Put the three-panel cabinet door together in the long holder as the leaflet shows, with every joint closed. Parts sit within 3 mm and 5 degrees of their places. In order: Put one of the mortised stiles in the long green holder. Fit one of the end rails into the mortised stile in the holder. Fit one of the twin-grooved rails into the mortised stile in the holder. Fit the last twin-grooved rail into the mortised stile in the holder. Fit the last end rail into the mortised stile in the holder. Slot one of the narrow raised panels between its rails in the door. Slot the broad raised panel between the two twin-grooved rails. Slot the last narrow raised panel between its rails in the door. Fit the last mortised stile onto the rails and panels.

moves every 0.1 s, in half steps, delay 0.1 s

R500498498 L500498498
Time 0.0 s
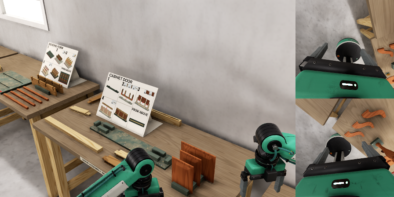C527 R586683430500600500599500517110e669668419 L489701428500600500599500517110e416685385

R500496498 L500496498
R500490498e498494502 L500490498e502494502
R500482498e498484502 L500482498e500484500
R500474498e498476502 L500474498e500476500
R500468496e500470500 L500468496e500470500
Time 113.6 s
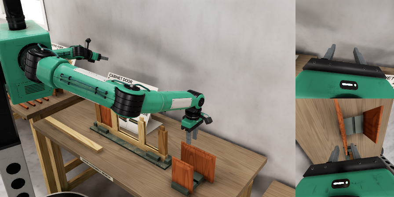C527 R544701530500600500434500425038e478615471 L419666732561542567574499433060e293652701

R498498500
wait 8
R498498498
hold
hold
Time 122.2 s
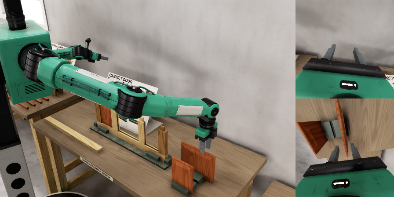C527 R558707518500600500567500574038e480619476 L419666732561542567574499433060e293652701

R498544498500500500500
R496544500
R498536502
R498528502
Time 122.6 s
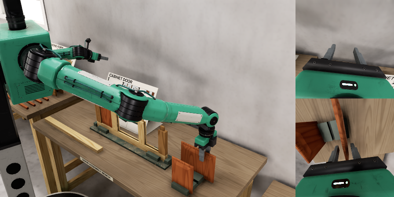C527 R558718518500600500567500574038e480625481 L419666732561542567574499433060e293652701

R498514502
hold
R498498498
hold
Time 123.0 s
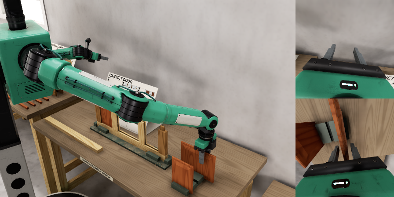C527 R558720518500600500567500574038e480626482 L419666732561542567574499433060e293652701

R498498500500500500462
hold
hold
hold
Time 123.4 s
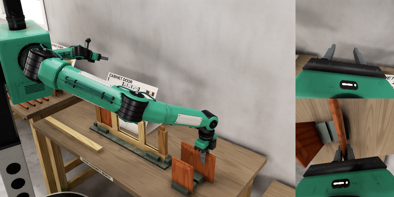C527 R558720518500600500567500574015e480627482 L419666732561542567574499433060e293652701

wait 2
R498468500
R498436498e502464480
R500408498
R500394500
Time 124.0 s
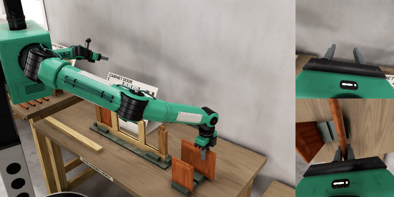C527 R558712518500600499567500574016e480620477 L419666732561542567574500433060e293652701

R499388506
R495390511
R481400528
R464412546
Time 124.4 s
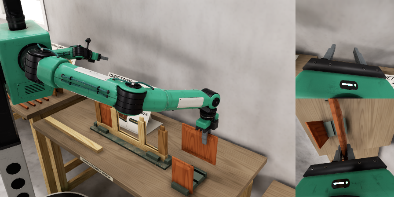C527 R558689519501600500567500574016e479611472 L419666731561542568575500433060e293652701

R450436567
R440462581502500502500
R435480591
R435488593e513498526
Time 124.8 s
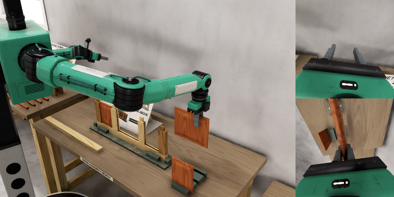C527 R547678534500600500567500574016e480609472 L419666731561542568575499433060e293652701

R435490591e515498530
R435490587502500502500e516500534
R434490585e516502536
R430488582
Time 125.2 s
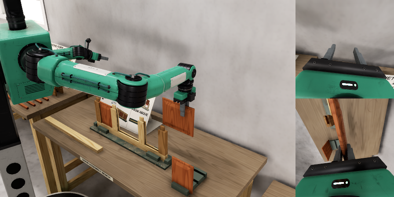C527 R533676554499600500567500574016e483608478 L419666732561542567575499433060e293653701

R423484575
R416478564502500502500
R409470554
R406466545
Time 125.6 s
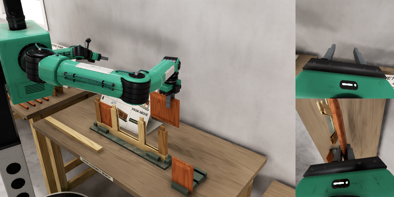C527 R517673570499600501567500574016e484608482 L419666732561542567575499433060e293652701

R403466539502500502500
R401468537e506492515
R399468532e508490519
R399470532502498502500e509492525
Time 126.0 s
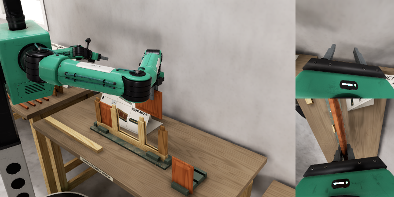C527 R499667578499600501567500574016e485607485 L419666732561542567575499433060e293652701

R401472533e510496531
R412478530e511496540
R437498521
R465516510
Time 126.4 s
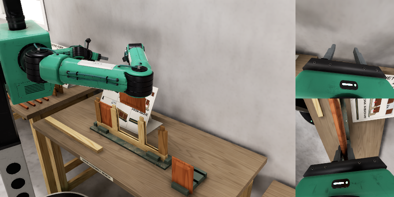C527 R476662585498600502566500575016e488606492 L419667732561542567575499433060e293653701

R486514502
R496504498
hold
hold
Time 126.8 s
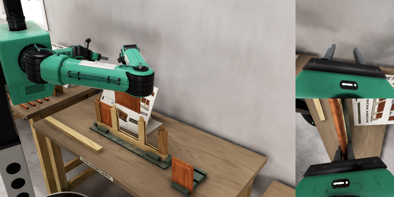C527 R474664586498600502567500575016e488607493 L419666732561542567575499433060e293653702

hold
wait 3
R498498496
hold
R498498498
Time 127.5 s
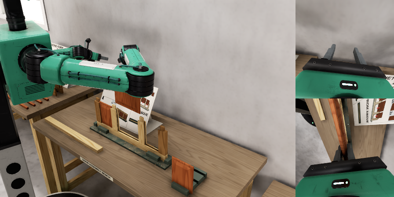C527 R474665586498600502567500575016e488607493 L419666732561542567574499433060e293653702

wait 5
R498500500
R496504500502502502500
R494508501
R494508501
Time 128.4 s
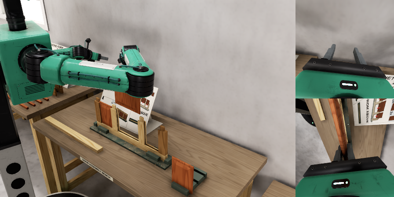C527 R474665586497600502567500574016e488608493 L419666732561542567574499433060e293653702

R494506499
R496506500
R498508500
R498508498
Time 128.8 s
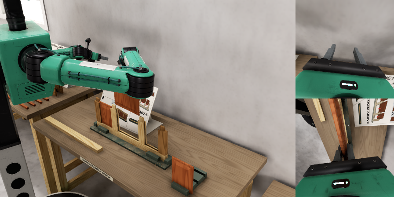C527 R473667587497600503567500574016e488609493 L419666732561542567574499433060e293653702

R498508498
R498508498502500500500
R498508498
R498508496
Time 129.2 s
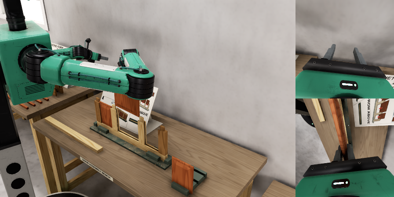C527 R473670587497600503567500574016e488610493 L419666732561542567574499433060e293653702

R498508498
R498508500
R498508498
R498508496
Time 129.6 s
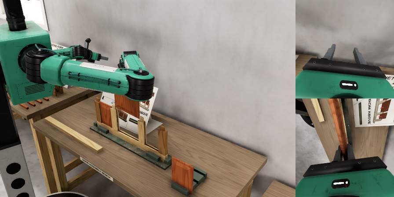C527 R473673587497600503567500574016e488611493 L419666732561542567574499433060e293653702

R498508496
R498508498
R498510498
R498510500
